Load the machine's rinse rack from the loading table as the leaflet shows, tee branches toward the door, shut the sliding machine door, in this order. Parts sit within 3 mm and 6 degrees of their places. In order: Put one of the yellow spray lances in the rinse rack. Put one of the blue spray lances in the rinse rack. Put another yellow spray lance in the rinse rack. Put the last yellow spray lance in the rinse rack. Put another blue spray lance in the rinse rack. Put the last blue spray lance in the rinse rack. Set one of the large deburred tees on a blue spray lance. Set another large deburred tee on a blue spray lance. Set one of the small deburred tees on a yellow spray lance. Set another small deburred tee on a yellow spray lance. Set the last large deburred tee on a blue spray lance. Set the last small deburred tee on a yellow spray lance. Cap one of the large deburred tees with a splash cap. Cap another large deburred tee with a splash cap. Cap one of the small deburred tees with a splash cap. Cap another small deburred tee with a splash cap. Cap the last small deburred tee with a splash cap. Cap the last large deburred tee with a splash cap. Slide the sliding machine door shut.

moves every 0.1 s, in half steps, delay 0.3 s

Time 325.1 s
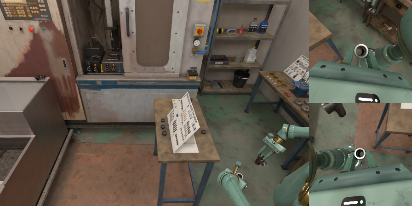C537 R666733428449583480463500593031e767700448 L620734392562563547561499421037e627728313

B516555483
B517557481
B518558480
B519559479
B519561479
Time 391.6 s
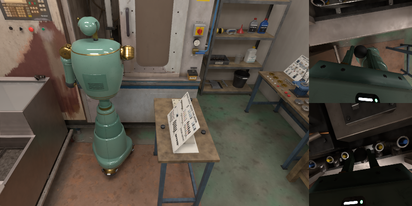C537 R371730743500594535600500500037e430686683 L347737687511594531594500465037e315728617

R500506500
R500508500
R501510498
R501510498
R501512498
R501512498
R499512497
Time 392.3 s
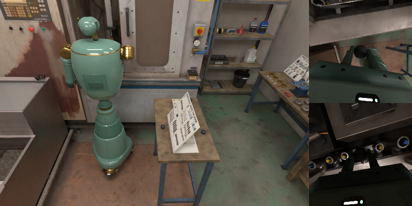C537 R371731743500594535600500500037e431687683 L347737687511594531594500465037e315728617

R500512500
R500514500
R500514500
R499514497
R501514498
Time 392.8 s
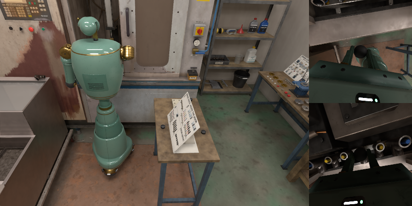C537 R371733743500594535600500500037e430687683 L347737687511594531594500465037e315728617

R501512498
R501512498
R499512497
R499512497
R499510497500498500500
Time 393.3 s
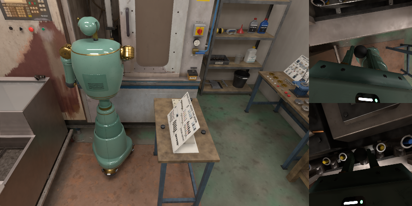C537 R371735743500593536600500500037e430688682 L347737687511594531594500465037e315728617

hold
R501512498
hold
R500502500 L500502500
hold
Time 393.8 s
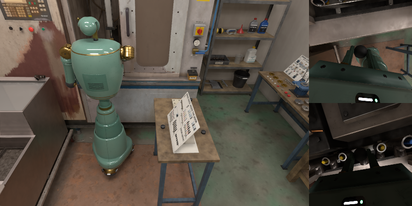C537 R371736743500593536600500501037e430688682 L347737687511594531594500465037e315728617

hold
R499504497
hold
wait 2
R499510497
R499516497
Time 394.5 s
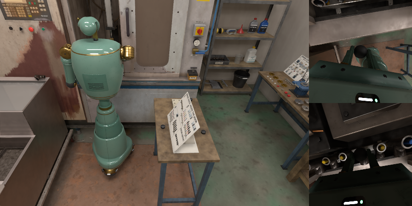C537 R371736743500593536600499501037e430688682 L347737687511594531594500465037e315728618

R499518497
R499520497
hold
hold
hold
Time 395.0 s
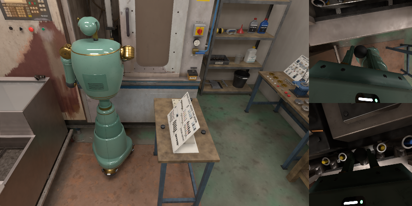C537 R371736743500593536600500501037e430688682 L347737687511594531594500465037e315728618

hold
hold
R499518497
hold
hold
R499520497
R499524497
R499528497
R499530497
hold
R499532497
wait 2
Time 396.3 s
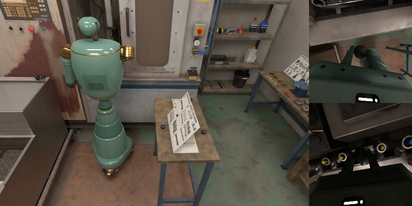C537 R371736743500593537600499501037e430688682 L347737687511594531594500465037e315728618

hold
hold
R499530497
hold
hold
R499504502500500500500
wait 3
R497506501500500500514
R497506501500500500513
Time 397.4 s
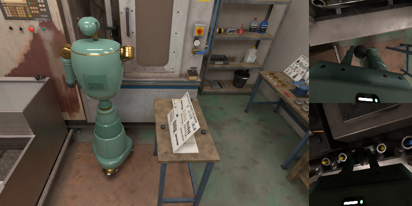C537 R371736743501593537600499501037e430689682 L347737687511595531594500465037e315728618

hold
hold
L501506498
hold
hold
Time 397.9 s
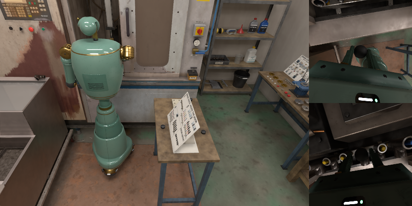C537 R371736744501593537600499501051e430688682 L347737687511594531594500465037e315728618

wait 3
R503506499497500501500
hold
hold
R501506498
R500510494
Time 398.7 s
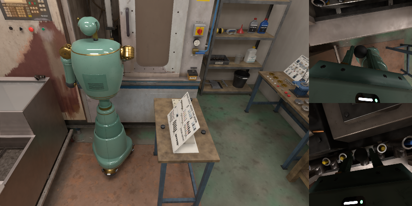C537 R371736743500593536600500501050e430688682 L347737687511594531594500465037e315728618

R501510492
R504492489
R505474485
R511470470
R519478454
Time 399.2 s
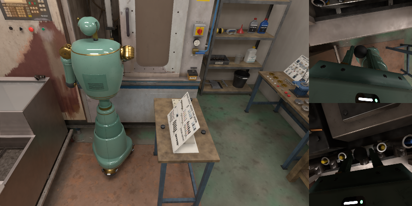C537 R371736742500593536600500501050e430689682 L347737687511594531594500465037e315728618

R525486441
R529494436
R530498434
R530500434e540520489
R534504436496494499500
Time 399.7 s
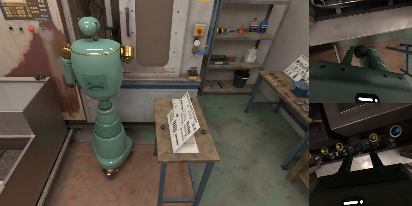C537 R376728731499593536600500501050e438693681 L347737687511594531594500465037e315728618

R539508439496488499500
R542514441498482499500
R544518441499476497500
R544520441497474497500
R544520443496474499500
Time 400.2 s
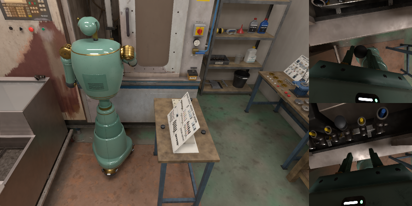C537 R385727715497593536600500507050e451700677 L347737687511594531594500465037e315728618

R543518445498474499500 L505502504
R545518446498474499500 L514496509
R552518450498478499500e563510461 L527490518500502500500
R559520460498484499500 L539486527502504501500
R564524474 L547482534502506501500
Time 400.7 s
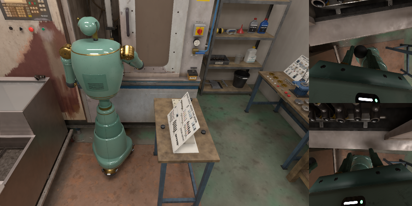C537 R396731700490594534595500531050e468704670 L348736688512594531594500465037e315728618

R567528484498498499500 L552478540503506499500
R568528488 L554474540503506499500
R570526489 L552472538e556484550
R570524489 L552474538502504501500e520478562
R568524488 L552476540503506499500e499474570
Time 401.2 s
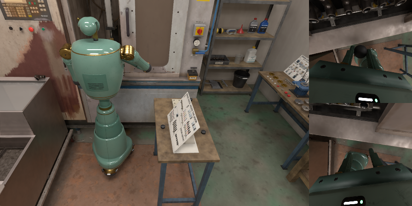C537 R413735692486594532592500540050e486705658 L359731696513594531592500461037e327728629

R562520488 L550482543
R553518489 L550490545501504498500
R539514493 L552498546
R525510496 L552504546
R513508498 L553506549
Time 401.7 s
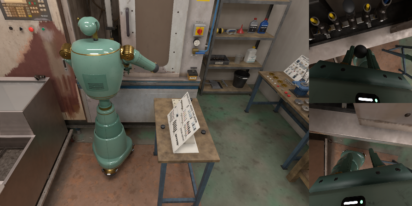C537 R431740689487594532592500540050e503698645 L373723708514594531591501458037e335722645

L552506550
R500506500 L551506552
L550506552
L548508549
L546510550
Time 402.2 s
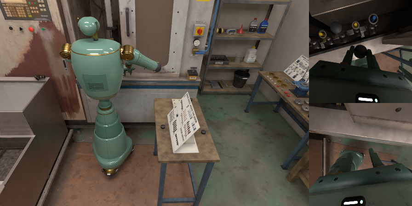C537 R435741689487594531592500540050e508694641 L387723721514594531590501457037e339714658

L543518552
L539526552
L533530550
L529528544
L519522530
